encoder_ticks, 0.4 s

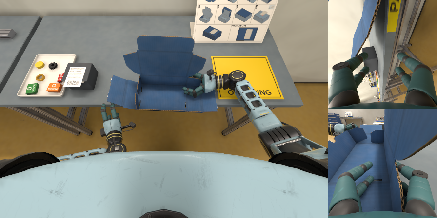R joints 20 26 -24 65 108 -74 -10, 489 -109 851, 8 95 -30, 100 -8 3, 40, tips 19 -28 131, 19 28 131, -19 28 131, -19 -28 131. L joints -1 50 -71 117 -60 -87 105, 359 244 836, 90 33 -29, -30 -1 -95, 61, tips 19 40 131, 19 -38 131, -19 -39 131, -19 39 131. Torso joints 742. Base. Head 0 66. Camera 109 1 1419, 41 0 -91, 0 -100 0
2279,2348,1775,2792,3273,1209,1935,40,19,-28,131,19,28,131,-19,28,131,-19,-28,131,2032,2619,1236,3383,1371,1057,3248,61,19,40,131,19,-38,131,-19,-39,131,-19,39,131,742,0,0,2048,2048,2799

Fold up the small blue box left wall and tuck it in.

2275,2345,1774,2786,3266,1218,1919,25,19,-28,131,19,21,130,-19,27,132,-19,-30,132,2045,2617,1273,3571,1519,1011,3082,69,19,40,131,19,-45,131,-19,-40,131,-19,40,131,741,0,0,2048,2048,2798
